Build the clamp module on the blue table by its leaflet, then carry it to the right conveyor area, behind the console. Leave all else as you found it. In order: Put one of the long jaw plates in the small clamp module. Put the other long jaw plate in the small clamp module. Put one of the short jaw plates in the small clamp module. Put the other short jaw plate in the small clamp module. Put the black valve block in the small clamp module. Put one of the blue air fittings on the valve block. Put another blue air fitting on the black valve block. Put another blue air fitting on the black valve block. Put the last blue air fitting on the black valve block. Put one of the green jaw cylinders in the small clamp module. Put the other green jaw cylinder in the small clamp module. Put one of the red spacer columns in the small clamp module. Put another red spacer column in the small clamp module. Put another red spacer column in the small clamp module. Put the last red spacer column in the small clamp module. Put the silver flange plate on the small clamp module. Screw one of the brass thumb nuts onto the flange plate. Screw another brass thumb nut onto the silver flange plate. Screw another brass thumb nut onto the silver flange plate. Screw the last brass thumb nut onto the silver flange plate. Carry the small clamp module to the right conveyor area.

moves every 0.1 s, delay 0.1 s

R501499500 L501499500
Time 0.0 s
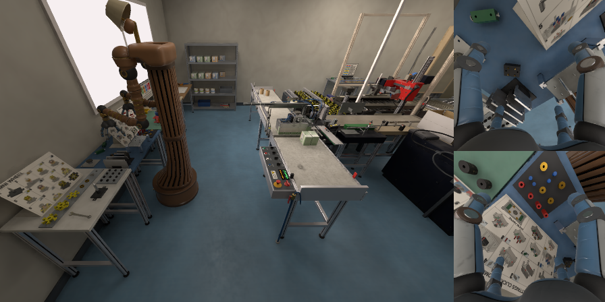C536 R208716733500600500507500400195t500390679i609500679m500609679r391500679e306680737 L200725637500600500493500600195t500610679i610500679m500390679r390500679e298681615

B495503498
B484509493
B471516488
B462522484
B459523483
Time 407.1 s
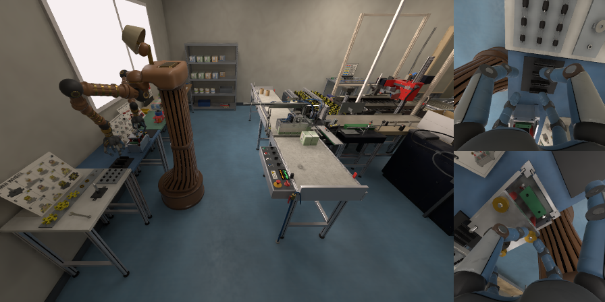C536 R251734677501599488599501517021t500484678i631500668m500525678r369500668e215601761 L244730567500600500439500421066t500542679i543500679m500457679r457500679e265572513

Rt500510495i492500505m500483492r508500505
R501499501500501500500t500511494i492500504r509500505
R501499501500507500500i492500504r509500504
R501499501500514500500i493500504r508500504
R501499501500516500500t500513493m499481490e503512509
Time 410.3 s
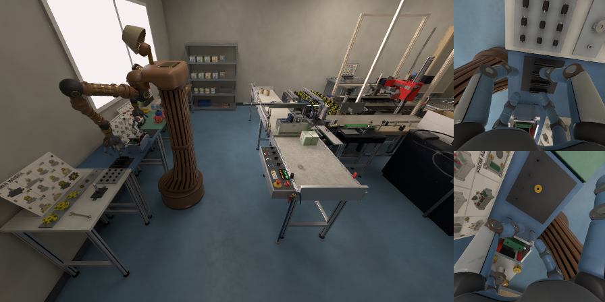C536 R237728722499600504599501483037t500472679i645500658m500528679r354500658e241592801 L245730567500600500439500421066t500542679i543500679m500457679r457500679e265572513

R486532544505495499500e526538530
R492545529504497500500e512546515
R497553513e502551502
R499551503501499501500e509561503
R500543498e517561506
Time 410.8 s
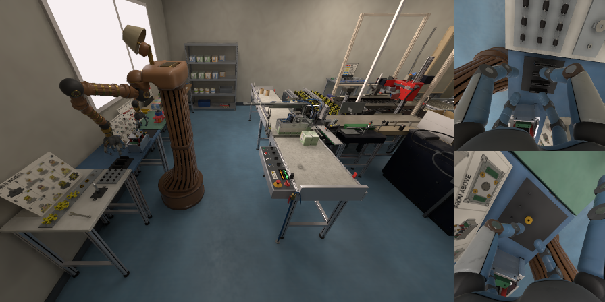C536 R231751739501599510599500490037t500472679i646500657m500528679r355500658e250618810 L244729567500600500439500421066t500542679i543500679m500457679r457500679e265572513

R501533498e517549504
R502523499e515536503
R502512498e509522501
Re504510500
hold
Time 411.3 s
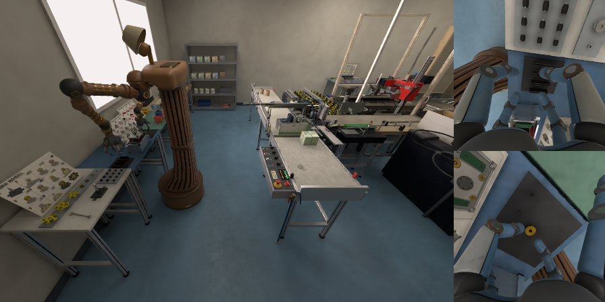C536 R231764739501599510599500490037t500472679i646500657m500528679r355500658e257634812 L245729567500600500439500421066t500542679i543500679m500457679r457500679e265572513

hold
hold
hold
hold
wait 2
R502508502
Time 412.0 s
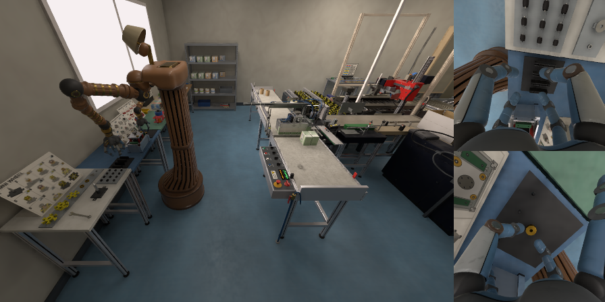C536 R231764739500599511599501490037t500472679i646500657m500528679r355500658e257635812 L245730567500600500439500421066t500542679i543500679m500457679r457500679e265572513

R503515503500501499500
R503516503
R502514501500500500500
R501508500
hold
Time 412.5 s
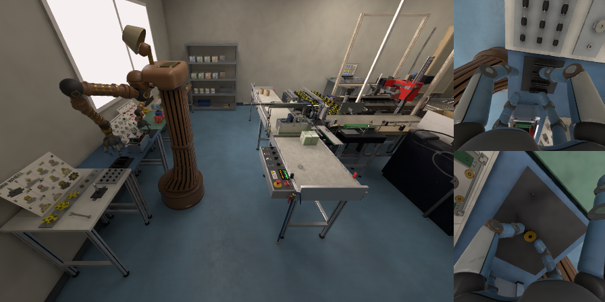C536 R232772740501599511599500489037t500472679i646500657m500528679r355500658e257639811 L244730567500600500439500421066t500542679i543500679m500457679r457500679e265572513

hold
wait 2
Rt500505500m500495500
hold
Rt500505500m500495500
Rt500505500m500495500
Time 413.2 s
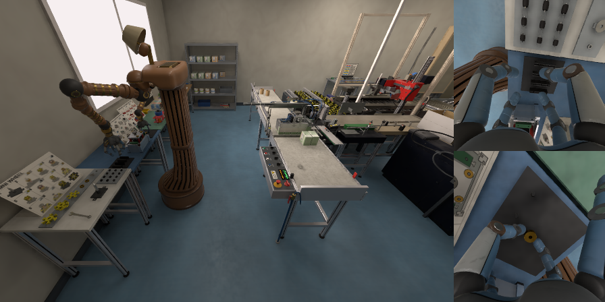C536 R232772740501599511599500489028t500477679i646500657m500524679r355500658e257639811 L244730567500600500439500421066t500542679i543500679m500457679r457500679e265572513

Rt500505500m500494500
Rt500505500m500499500
Rt500504497i498500501m500494496r501500501
Rt500507495i495500504m500487493r507500506
Rt500510493i492500506m500481489
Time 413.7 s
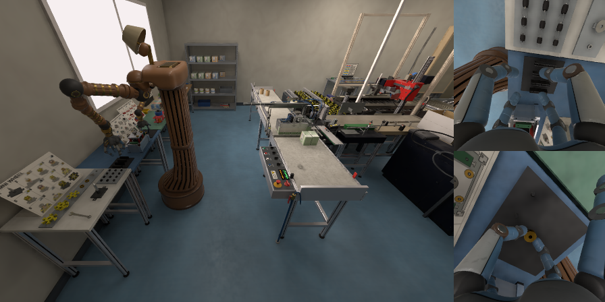C536 R232772740501599511599500489023t500480679i644500659m500522679r356500659e257639811 L244730567500600500439500421066t500542679i543500679m500457679r457500679e265572513

Ri492500506m500483491r508500506
Ri492500506r508500506
Ri492500506r508500506
R501494500i492500505r508500505
R501486500i492500505r508500505
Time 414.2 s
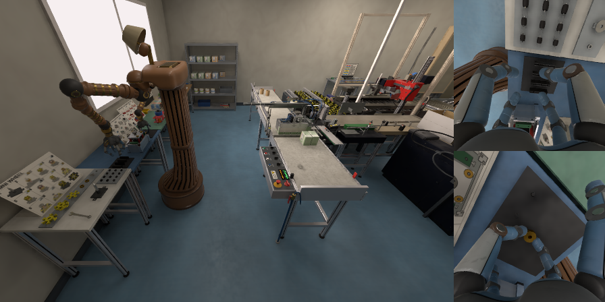C536 R232771739501599511599500489021t500480678i631500668m500521678r369500669e257639811 L244730567500600500439500421066t500542679i543500679m500457679r457500679e265572513

R501475501i492500505r508500505
R501464501i492500505r508500505
R501455501i491500504r507500504
R501447500i492500504
R501442498
